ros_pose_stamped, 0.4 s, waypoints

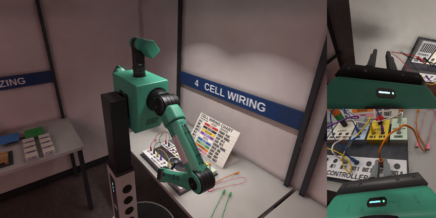R 214 -201 71, 79 22 -57, 27 -96 0, 12. L 443 449 191, 0 0 -100, 0 -100 0, 27. Base. Camera -508 -1103 1089, 50 76 -42, 83 -55 -1
right_pose: {position: {x: 0.2141, y: -0.2012, z: 0.0707}, orientation: {x: -0.878, y: -0.120, z: -0.459, w: 0.061}}
right_gripper: {position: 0.0117}
left_pose: {position: {x: 0.4434, y: 0.4492, z: 0.1914}, orientation: {x: -1.000, y: 0.000, z: 0.000, w: 0.000}}
left_gripper: {position: 0.0267}
base: {forward: 0.0000, left: 0.0000, turn_left: 0.000}

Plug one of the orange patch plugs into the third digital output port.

right_pose: {position: {x: 0.2139, y: -0.1998, z: 0.0626}, orientation: {x: -0.879, y: -0.117, z: -0.458, w: 0.064}}
right_gripper: {position: 0.0004}
left_pose: {position: {x: 0.4439, y: 0.4491, z: 0.1919}, orientation: {x: -1.000, y: 0.000, z: 0.000, w: 0.000}}
base: {forward: 0.0003, left: -0.0001, turn_left: 0.000}
